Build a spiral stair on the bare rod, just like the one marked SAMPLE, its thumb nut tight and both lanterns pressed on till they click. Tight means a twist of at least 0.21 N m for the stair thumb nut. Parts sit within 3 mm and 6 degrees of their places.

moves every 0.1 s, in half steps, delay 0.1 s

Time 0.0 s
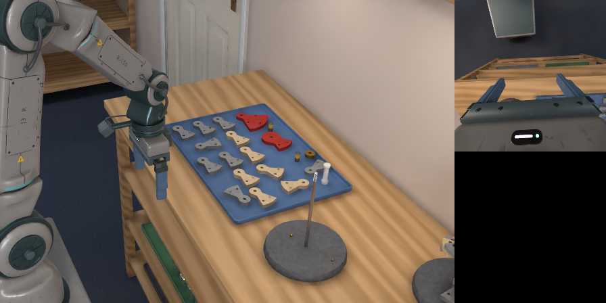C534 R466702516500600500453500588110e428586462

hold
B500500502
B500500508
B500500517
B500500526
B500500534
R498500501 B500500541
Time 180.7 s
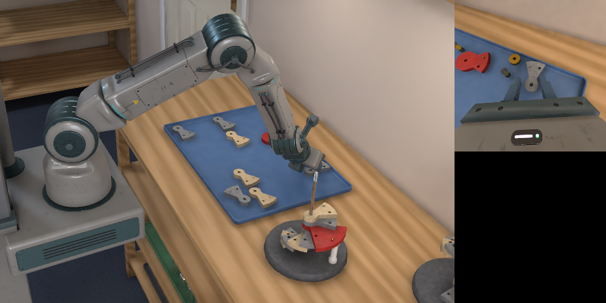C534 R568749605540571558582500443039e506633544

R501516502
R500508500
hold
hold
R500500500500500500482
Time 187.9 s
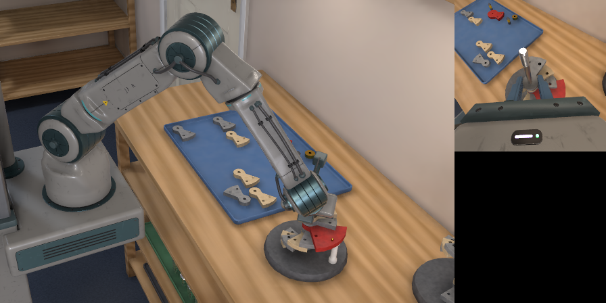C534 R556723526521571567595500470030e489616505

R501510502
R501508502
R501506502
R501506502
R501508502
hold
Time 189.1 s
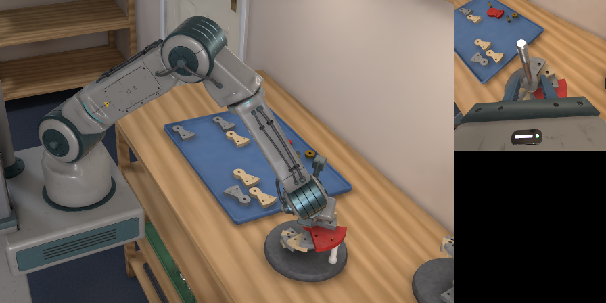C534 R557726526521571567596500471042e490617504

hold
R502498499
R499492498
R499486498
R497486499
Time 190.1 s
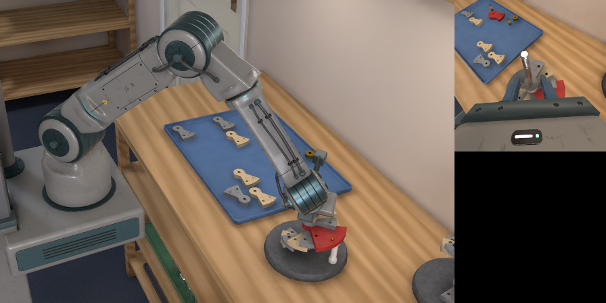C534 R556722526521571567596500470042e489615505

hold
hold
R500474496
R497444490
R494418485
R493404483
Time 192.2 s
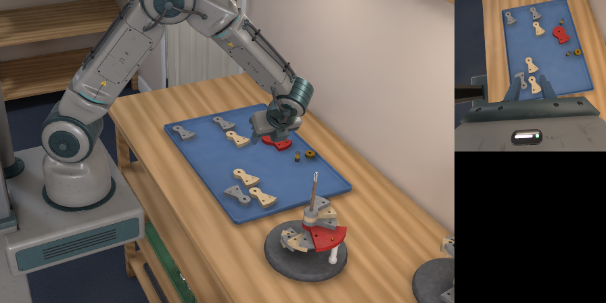C534 R528709574478582553593500537039e477601530

R464572567500474500500
R464572567500474500500
R464572567499476498500
R469570566499478498500
R472568560500480500500
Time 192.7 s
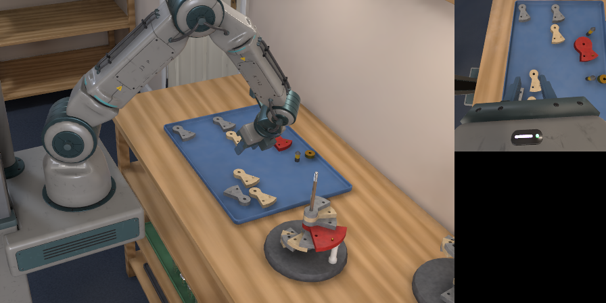C534 R518729592466582546581500558039e489611539

R481560539500486500500
R491550517502492499500
R498532504
R500520500
R501512502
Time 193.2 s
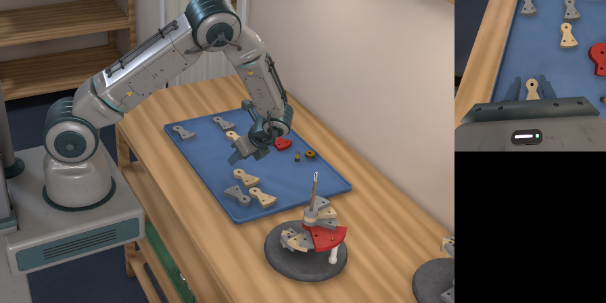C534 R515742599462582543575500566039e498621545

R501508502
hold
R502502499
hold
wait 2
R502516499
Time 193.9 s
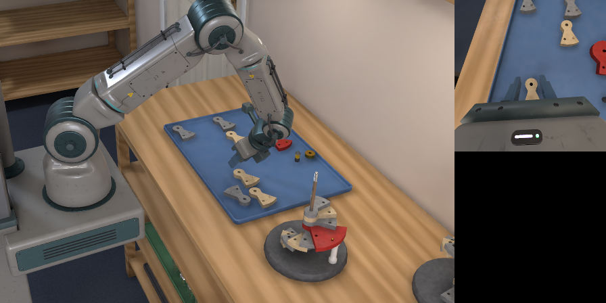C534 R516743599462582544576500565039e499622545

R503530501e519524496
R503536498
R503532498
R502524499
R502516499
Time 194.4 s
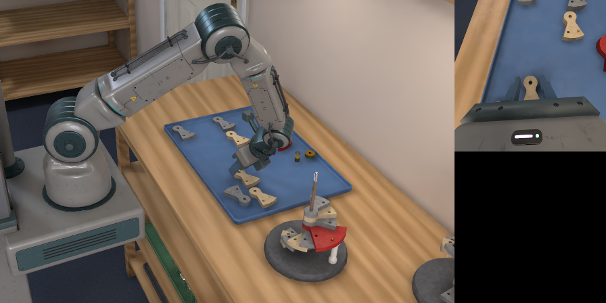C534 R516750599462582544576500566039e503627545

R502508499
hold
hold
R498500501500500500482
hold
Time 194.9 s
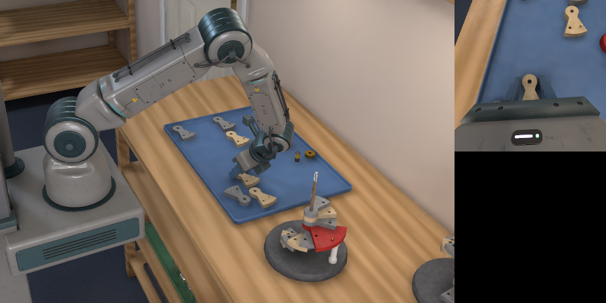C534 R516753599462582544576500565039e504629545

hold
hold
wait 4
R500482500
R502464499
R503444494500492500500
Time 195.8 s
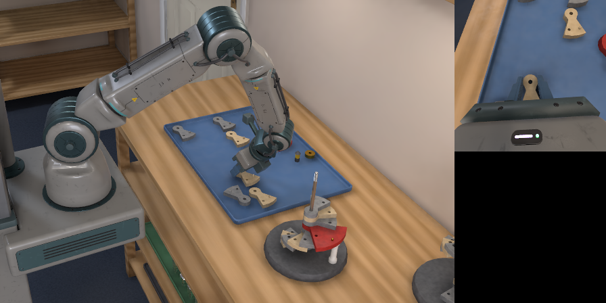C534 R516750599462582544576500565030e503628545

R504434484498484501500
R512434472498474501500
R514440464500466500500
R516442459500464500500
R513440458500464500500
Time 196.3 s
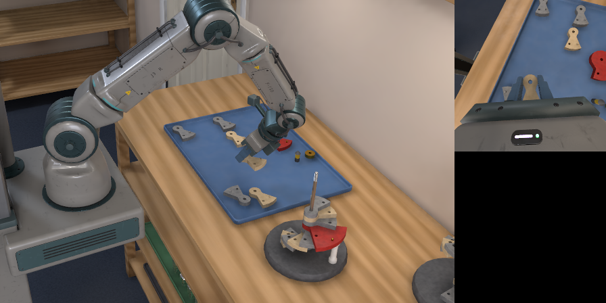C534 R519734592454582534560500580030e497619545

R514440460500464500500
R517440461499464503500
R520440459499464503500
R519440457500464500500
R517442458500464500500
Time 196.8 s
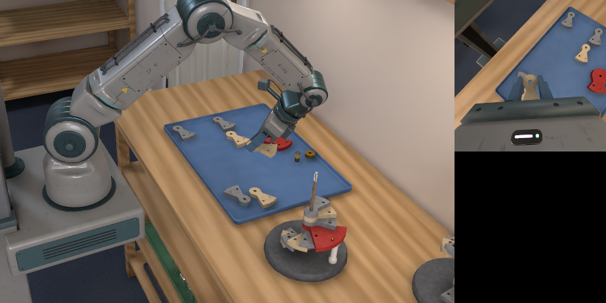C534 R524717581445582518531500595030e494615543

R517442458500462500500
R517446458498462501500
R517448458498464501500
R516454459500464500500
R517458461500464500500
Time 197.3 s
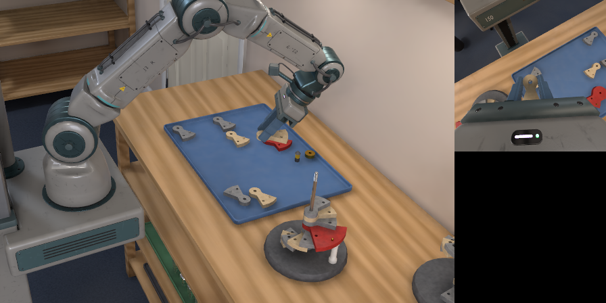C534 R529703569443582498497500600030e491613542

R518460462500464500500
R519464461498464501500
R520468459498464501500
R520472459500464500500
R521474460500464500500
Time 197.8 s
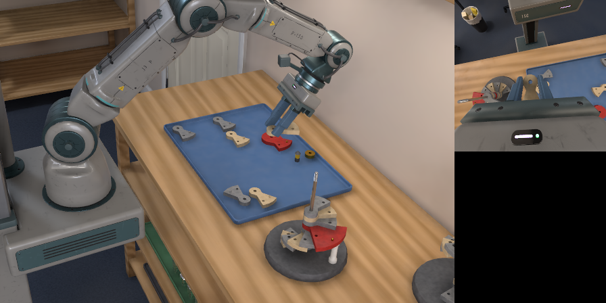C534 R534693558446582479464500593030e490612541

R521478460500464500500
R523484459500464500500e498496489
R523488459500464500500
R523490459499464498500
R522494462499462498500
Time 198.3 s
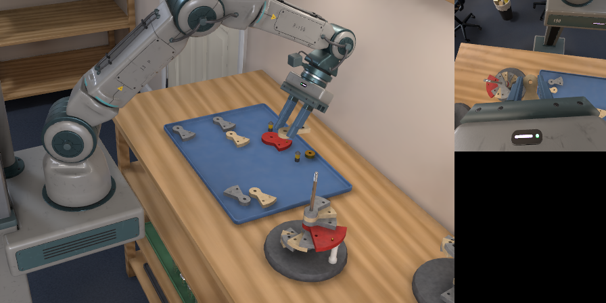C534 R540688547456582463435500576030e489610539

R522496462500464500500
R524500461500464500500
R524502461500464500500
R522500462499464498500
R522500462499464498500
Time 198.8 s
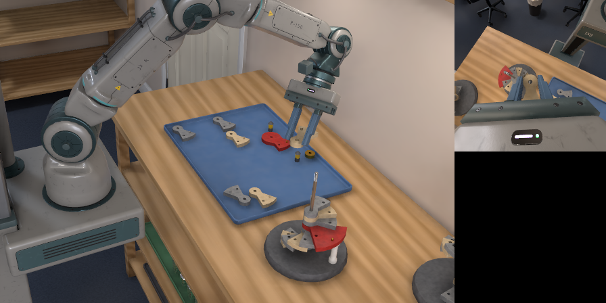C534 R546688537471582451414500550030e487608537

R523502464500464500500
R521504465500464500500
R522504462500464500500
R520502463500464500500
R522504466500464500500
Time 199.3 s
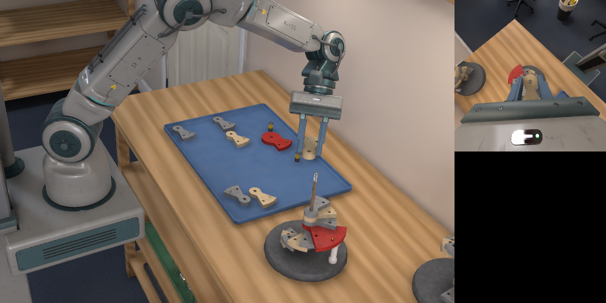C534 R553689527489582444402500519030e483605534

R519514473500470500500
R517526481500478500500e500500484
R510526490499488498500
R505518497
R500510500
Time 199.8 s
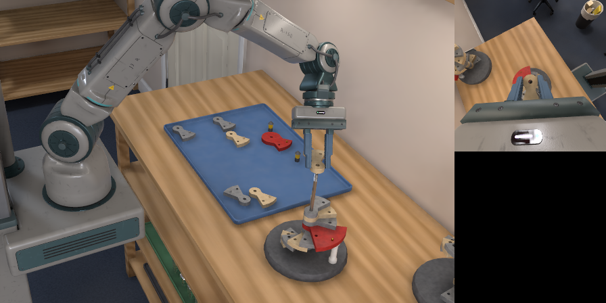C534 R557693522501582442400500498030e482604530

R500506500
R500504500
hold
hold
hold
R500502500
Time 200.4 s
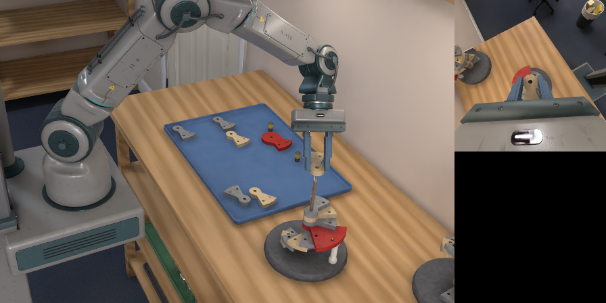C534 R557695522501582442400500498030e483605530

R500504500
R500508500
R500512500
R498516501
R498518501
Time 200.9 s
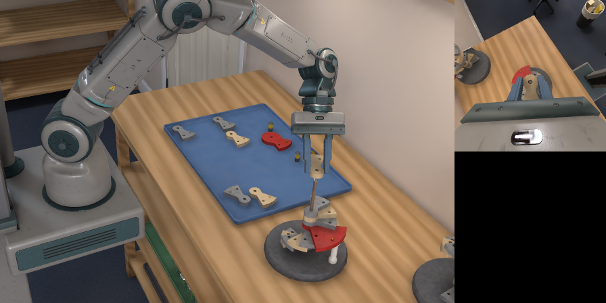C534 R557697522501582442400500498030e484605530

R498524501
R500530500
R500538500
R500550500503500501500
R500568500
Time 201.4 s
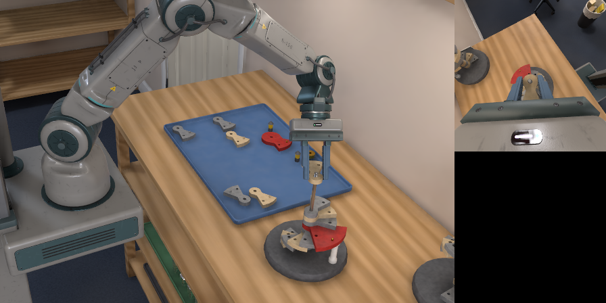C534 R557702522502581441400502498031e486607531

R499572498
R499550498
R499542498
R501536497
R499522498
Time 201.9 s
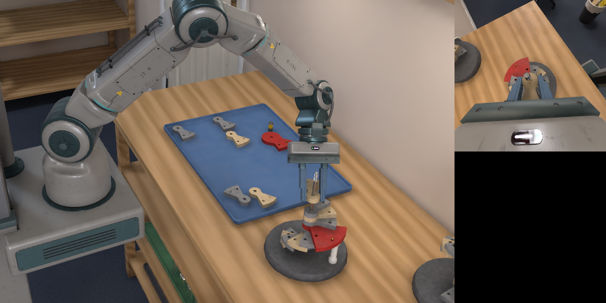C534 R557717522501582443400500498030e492612531

R499512498
R499510498
hold
R501504497
hold
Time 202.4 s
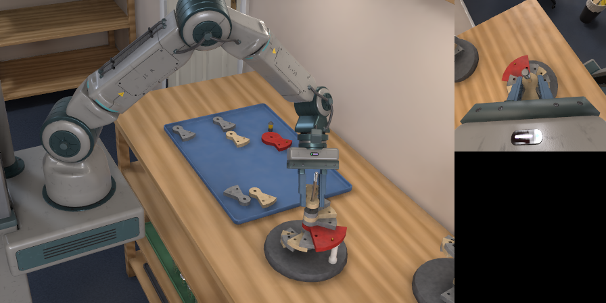C534 R557720522501582443400500498030e493614532

hold
hold
R499502498e502504492
R499504498500498500500
R499506498
R501506497500498500500
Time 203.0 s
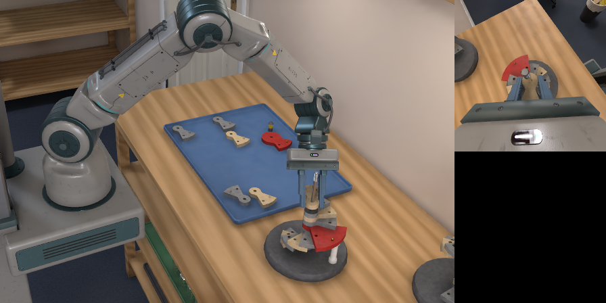C534 R557720522501582443400500498030e494615531

hold
hold
R499502498
R499502498500500500514
R499502498500500500506
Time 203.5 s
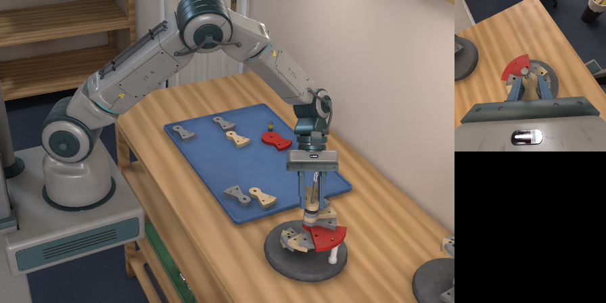C534 R557721522502582443400500497031e494615531

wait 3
R500500500
hold
hold
R500498500
R500496500500500500488
hold
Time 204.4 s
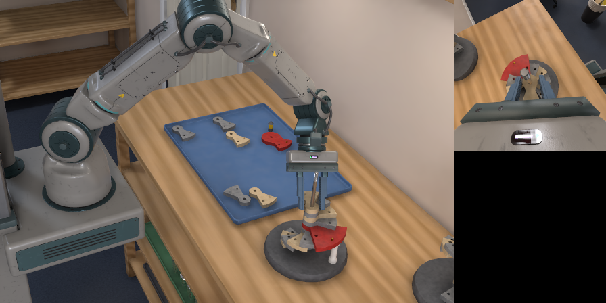C534 R557721522502582443400500497036e494615530

R500498500
hold
R500498500500500500493
R500500500500500500504
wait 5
R500502500
R498506501
R498508501
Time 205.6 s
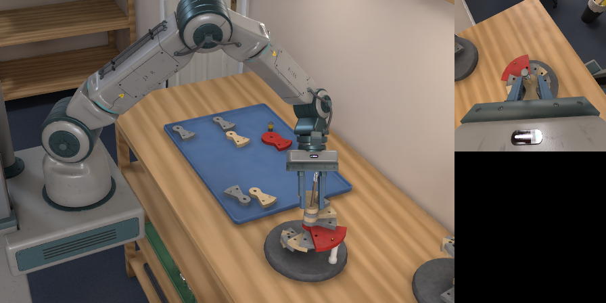C534 R557721522502582443400500497030e494615531

hold
R498506501500502500500
R499506503500504500500
R501506502501506502500
R501506502501506502500
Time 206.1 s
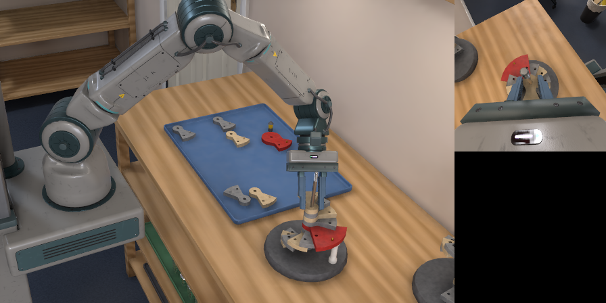C534 R557721522501582442400500499030e494615531

R501506502500504500500
R501506502500504500500
R501506502502506499500
hold
hold
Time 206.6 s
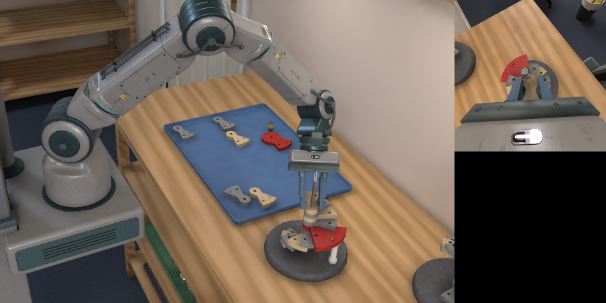C534 R557721522498582442400500503030e495616531

R501504502
R500504500500502500500
hold
hold
R501502502502500499514
R501502502500500500512
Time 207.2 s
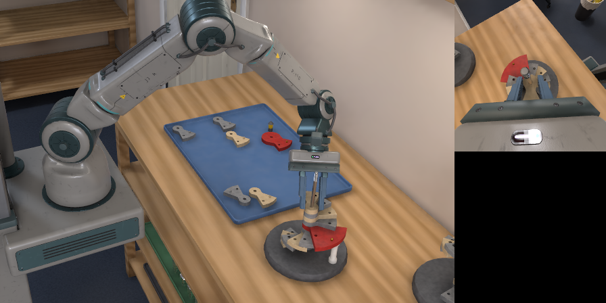C534 R557721522498582442400500504030e495617531

hold
R500498500
R497492499
R497488499
R500486500
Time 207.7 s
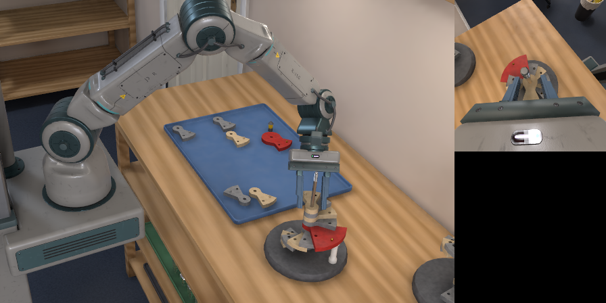C534 R556721522497582442400500504042e495616531

R501488502
R500492500
R500496500
hold
hold
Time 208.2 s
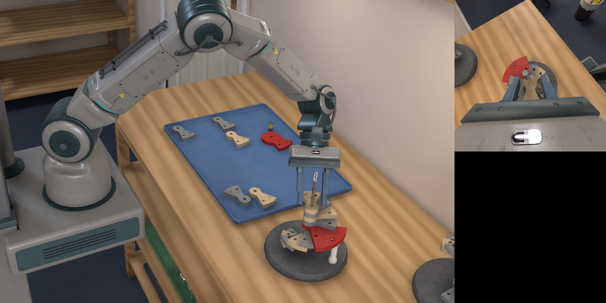C534 R557718522498582442400500504042e494615531

hold
R499476503
R500448507
R498420513
R497410515
R494412522502508499500
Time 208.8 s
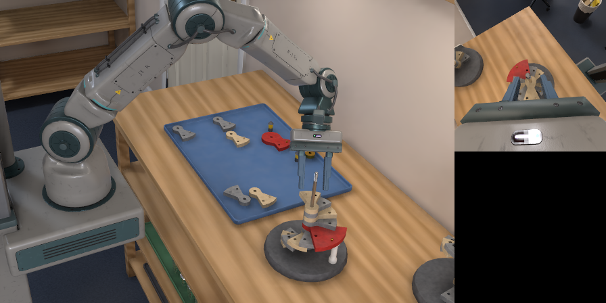C534 R556706524498582442400500504042e490611532

R488424523502516499503
R482452524503526498500
R478480522503534498495
R478496522503536498500
R476504523502536496500
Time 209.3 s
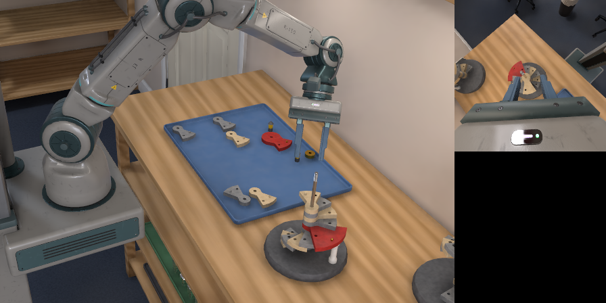C534 R552692530487583446403502525040e484606534

R474504524502536496500e506506499
R473506525503536498500
R473506522503536498500
R476506523503536498503
R477506525505536497500
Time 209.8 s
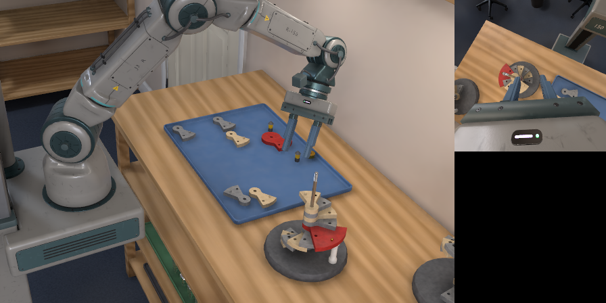C534 R545694536473585455417503556041e486607534

R479506524505536497494
R476504523502536496500
R477506525502536496500
R477508525503536498500
R478508522504536500500
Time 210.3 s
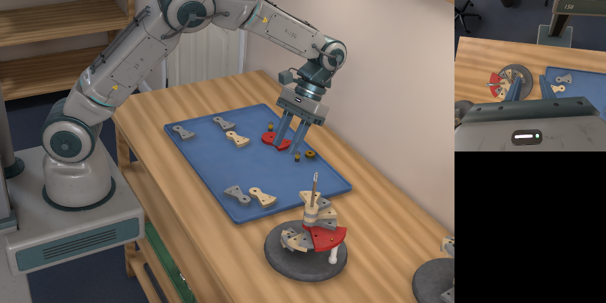C534 R539695543463588469440504580037e485607535

R479510524504536500500
R479512524503536498503
R481514523503536498500
R481514520504536500495
R483516519503536501500
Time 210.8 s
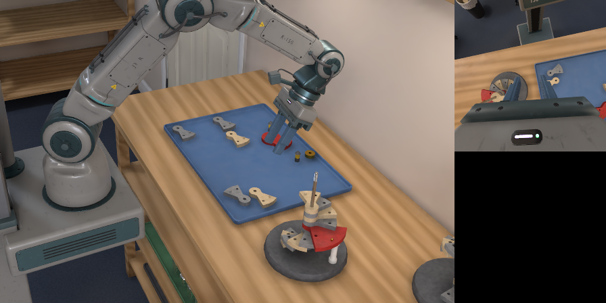C534 R533699549457589485470501595040e484606534

R484520521503536501500
R482522522504536502500
R482524517504536502500
R484526516504536502500
R487526517504536502500
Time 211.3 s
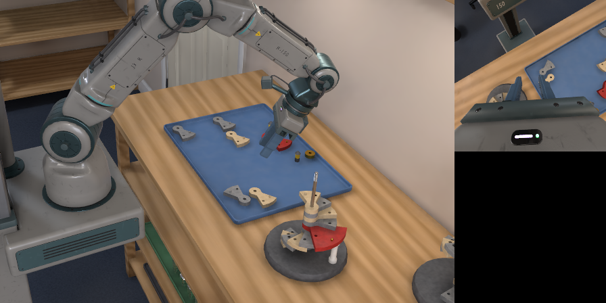C534 R528704554453588503504498600035e484606533

R487528517504536502500
R487528517504536502500e503502485
R487530514503536505500
R487532514503536505500
R488534516505534504500
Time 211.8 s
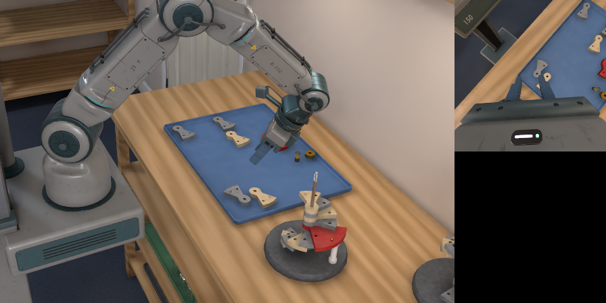C534 R524712559454586521537497593035e485607530

R490534515505534504500
R491534512503536505500
R491536512504536507500
R491536512504536507500
R492536514503536505500
